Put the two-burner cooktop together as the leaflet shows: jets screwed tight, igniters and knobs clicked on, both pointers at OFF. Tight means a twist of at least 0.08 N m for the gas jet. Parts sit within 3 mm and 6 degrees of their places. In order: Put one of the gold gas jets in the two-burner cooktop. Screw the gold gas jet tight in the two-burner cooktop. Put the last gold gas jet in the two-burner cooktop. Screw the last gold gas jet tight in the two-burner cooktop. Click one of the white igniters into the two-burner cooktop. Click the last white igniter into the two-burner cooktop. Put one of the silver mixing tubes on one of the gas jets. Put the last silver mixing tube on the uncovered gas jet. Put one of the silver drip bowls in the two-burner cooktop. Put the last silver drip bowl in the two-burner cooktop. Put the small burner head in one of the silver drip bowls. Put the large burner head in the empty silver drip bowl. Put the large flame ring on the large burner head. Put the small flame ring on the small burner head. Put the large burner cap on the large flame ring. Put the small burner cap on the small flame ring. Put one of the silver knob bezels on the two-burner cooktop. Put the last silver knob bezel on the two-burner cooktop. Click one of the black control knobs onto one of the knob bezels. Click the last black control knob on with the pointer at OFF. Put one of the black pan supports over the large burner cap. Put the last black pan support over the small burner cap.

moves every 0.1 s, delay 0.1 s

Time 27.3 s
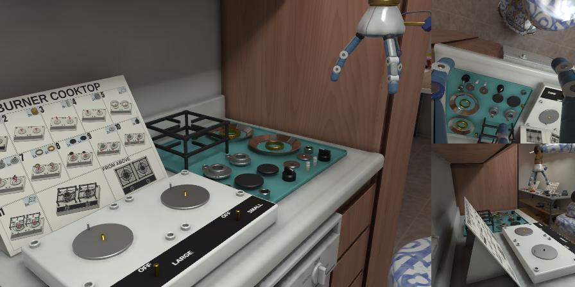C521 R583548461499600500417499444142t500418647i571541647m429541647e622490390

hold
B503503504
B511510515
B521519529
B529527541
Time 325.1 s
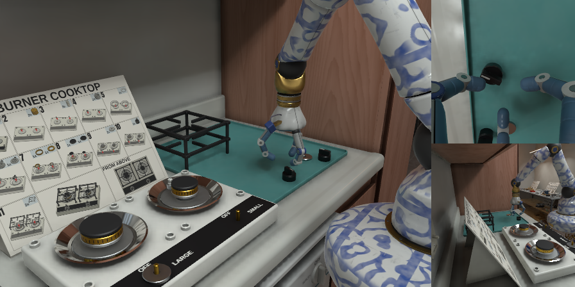C521 R546608495500600501464500593053t500465636i530517636m471517636e559493435

R530506546501506500500
R528507543501505500500
R524509537501504500500
R516513524e500515520
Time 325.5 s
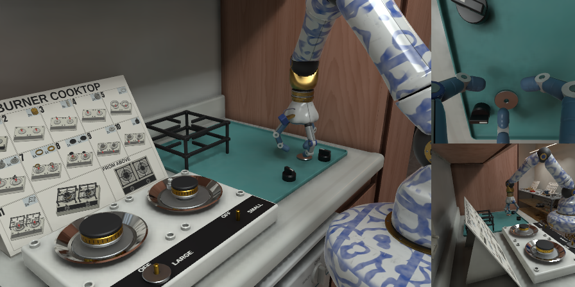C521 R559611514501600500472501596053t500465636i530517636m471517636e560501449

R507515510e497511511
R501509502
hold
R500500500
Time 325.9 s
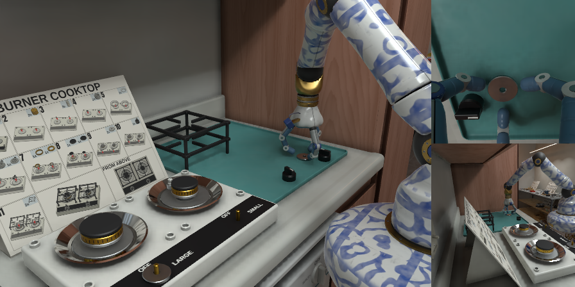C521 R562616519501600500473500596053t500465636i530517636m471517636e559504452

hold
hold
hold
R499505499
R499509499t500503498i498499497m502499497
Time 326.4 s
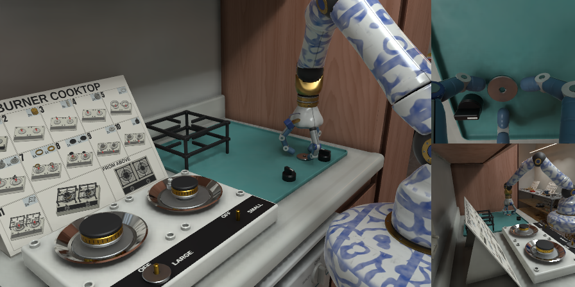C521 R562616519501600501473499596053t500465636i530517636m471517636e559504453

R500506499t500506497i496498497m504498497
Ri496498498m504498498
Ri496498499m503498499
Ri495497500m505497500
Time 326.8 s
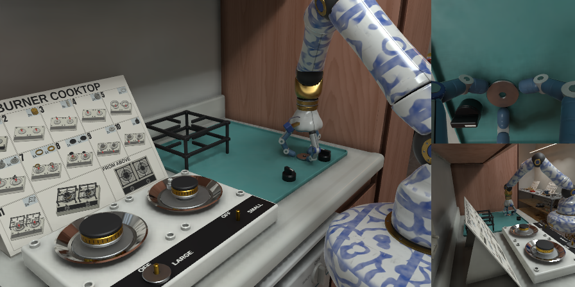C521 R562618519501600501473500596044t500471633i526515633m474515633e559505453

hold
R500500500t500501500i496497500m505497500
Rt500505500i499500500m501499500
Rt500504499i497498498m503498498
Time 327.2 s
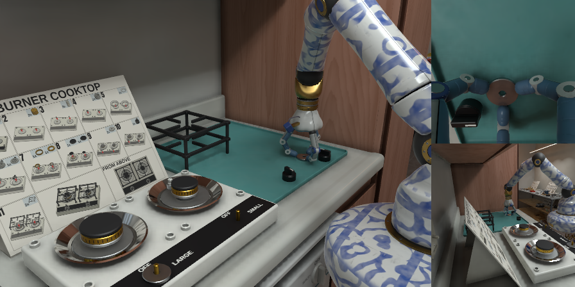C521 R562618519501600501473500596039t500472633i523514633m477514633e559504453

Rt500506497i494497496m506496496
R500501500t500507496i491494494m509494494
Ri491494495
hold
Rm509495495
hold
R500500500
R500496500
R500491499
R499483497
R496476492
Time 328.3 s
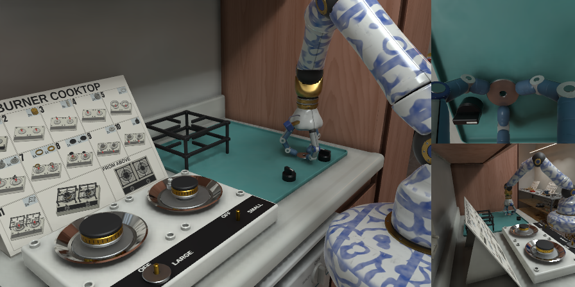C521 R562616518501600501473500596038t500472633i523514633m477514633e560502451

R488477479500499500500
R479482466500497500500
R475488459500496500500
R474492456499495500500
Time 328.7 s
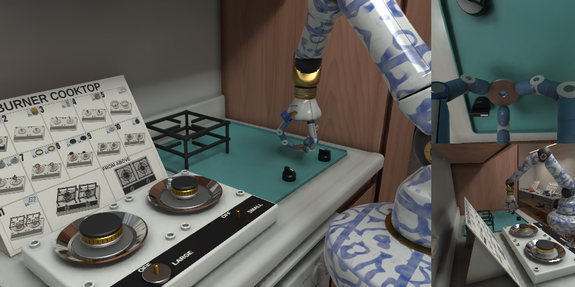C521 R555607508501600502470499595038t500472633i523514633m477514633e560494439

R476494456499494500500
R477495455499494500500
R476494454499494500500
R475494454499494499500
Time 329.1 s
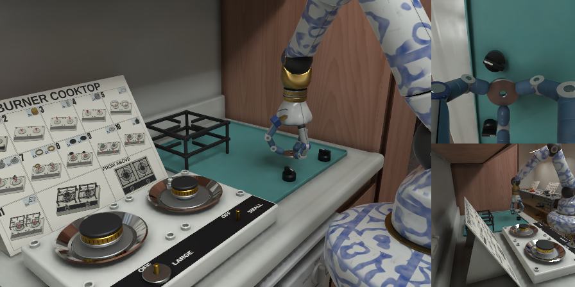C521 R545604488500600502462499593038t500472633i523514633m477514633e563487425

R474493454499493499500
R474493454499493500500e508491474
R475493454499493500500
R475494454499493500500
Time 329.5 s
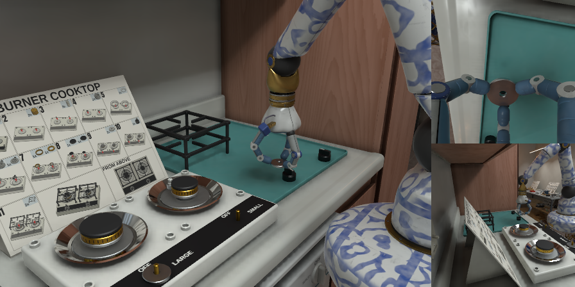C521 R534601468501600502453499588038t500472633i523514633m477514633e567483414

R475494454499493500500
R475494454499493500500i491496495
R475494455500494501500
R476494457500494501500
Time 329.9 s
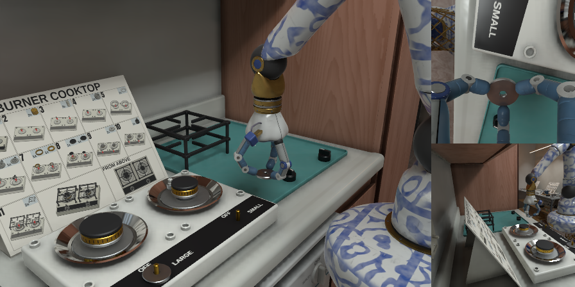C521 R523599447501600502444499583038t500472633i523514633m477514633e571481407

R477494456499495500500
R476494455499495500500
R478497459499496500500
R481502465499497500500
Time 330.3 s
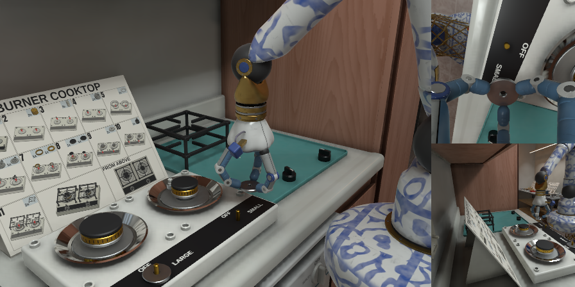C521 R512596428501600502438499578038t500472633i523514633m477514633e570481402

R488508478
R495513490
R499509498
R500503500
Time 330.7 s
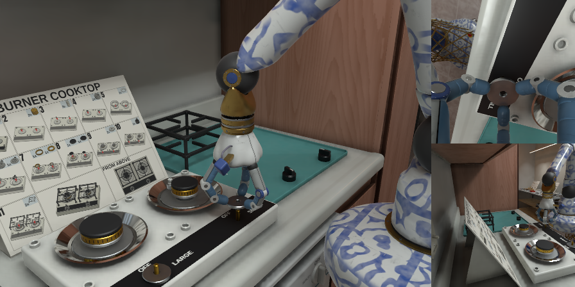C521 R508600420501600502436499577038t500472633i523514633m477514633e566482401

hold
hold
R500505500
R500510500
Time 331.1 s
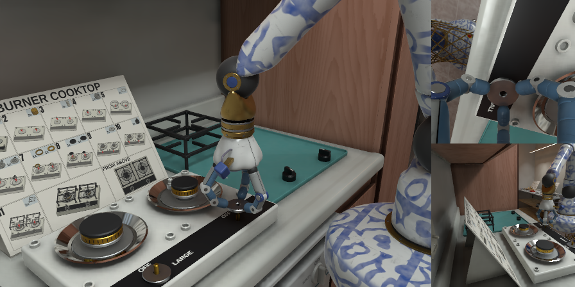C521 R508601420501600501436499577038t500472633i523514633m477514633e565482401

R500512501
R500512501
R500512500
R500511500
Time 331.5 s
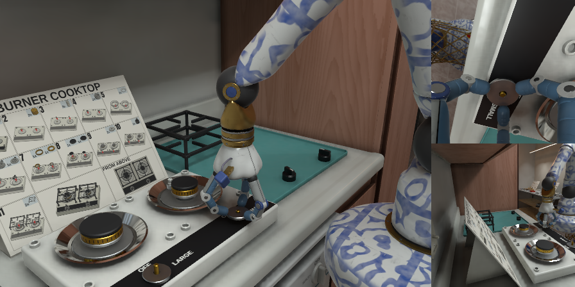C521 R508606420501600501436500577038t500472633i523514633m477514633e562484400

R500507500
hold
hold
Rt500504498i495498498m504498498
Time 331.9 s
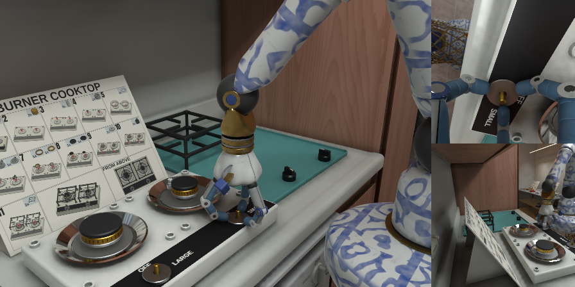C521 R508608420501600501436499577039t500472633i523514633m477514633e561484400

R501501500t500500501i499500500m501500500
R501500500t500499500i501500500m499500500
R501498500t500498500i502501500m498501500
R500492500t500497500i502501500m497501500
R500485500t500495501i505503501m495503501
R500484500t500496502i506503503m494503503
R500486500
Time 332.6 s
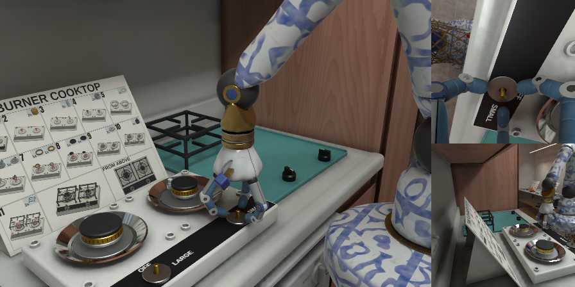C521 R508604420501600501436499577047t500467634i527516633m473516633e565483401

R499492500
hold
hold
hold
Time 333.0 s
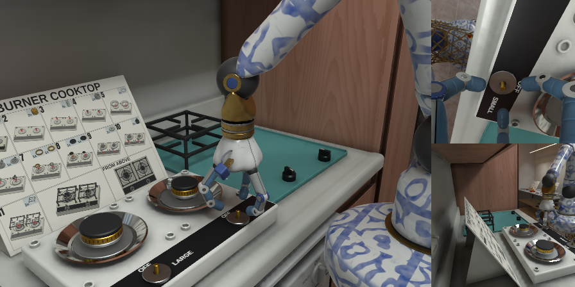C521 R508601420501600501436499577053t500466635i531518636m470518636e566482401

hold
Ri500500501m500500501
Rt500494505i505503505m495503505
Rt500481511i518510511m482510511
Rt500466512i530517511m470517511
Rt500462506i529517506m471517506
Rt500474501i523513500m476514500
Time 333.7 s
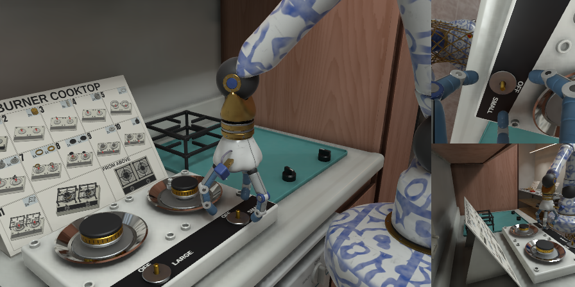C521 R508601420501600501436499577107t500439648i554531648m447531648e566482401

Rt500485498
hold
hold
Ri501501500
